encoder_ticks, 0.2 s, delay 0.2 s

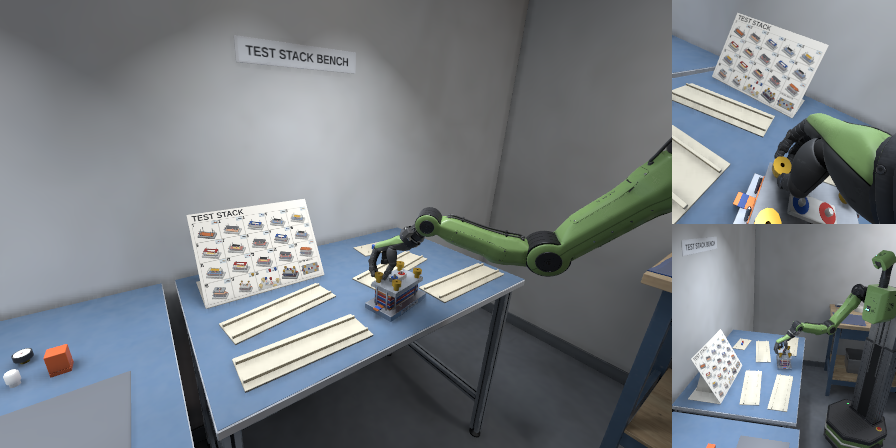R joints 34 7 71 -65 34, 690 -217 111, 15 24 -96, 86 -51 0, 15, tips 8 32 123, 25 62 125, 5 63 124, -10 43 56. Torso joints 790. Base. Camera 539 613 559, 32 -89 -32, -94 -34 1
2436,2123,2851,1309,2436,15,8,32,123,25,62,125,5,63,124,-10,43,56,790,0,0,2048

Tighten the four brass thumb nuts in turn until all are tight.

2438,2124,2848,1308,2441,22,8,27,123,25,66,125,4,67,124,-10,43,56,790,0,0,2048
